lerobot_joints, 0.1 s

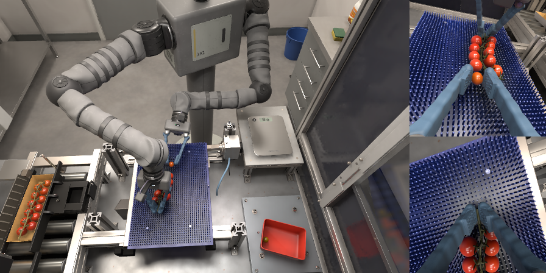R joints 98 69 -110 105 -134 84 51, 553 -458 182, 28 -19 -94, -56 -83 0, 3. L joints 56 -15 -98 95 18 -92 -68, 413 -341 201, 75 -56 -36, -57 -82 8, 17. Camera 890 -452 1033, -51 27 -82, 47 88 0
{"right_j1.pos": 98.0, "right_j2.pos": 68.7, "right_j3.pos": -110.3, "right_j4.pos": 104.5, "right_j5.pos": -134.4, "right_j6.pos": 83.9, "right_j7.pos": 50.6, "right_grip.pos": 3, "left_j1.pos": 55.7, "left_j2.pos": -14.7, "left_j3.pos": -98.1, "left_j4.pos": 95.5, "left_j5.pos": 17.5, "left_j6.pos": -92.0, "left_j7.pos": -67.6, "left_grip.pos": 13}

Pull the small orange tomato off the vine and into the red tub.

{"right_j1.pos": 98.0, "right_j2.pos": 68.7, "right_j3.pos": -110.3, "right_j4.pos": 104.5, "right_j5.pos": -134.4, "right_j6.pos": 83.9, "right_j7.pos": 50.6, "right_grip.pos": 0, "left_j1.pos": 58.0, "left_j2.pos": -12.5, "left_j3.pos": -93.4, "left_j4.pos": 98.4, "left_j5.pos": 23.1, "left_j6.pos": -94.4, "left_j7.pos": -70.5, "left_grip.pos": 8}
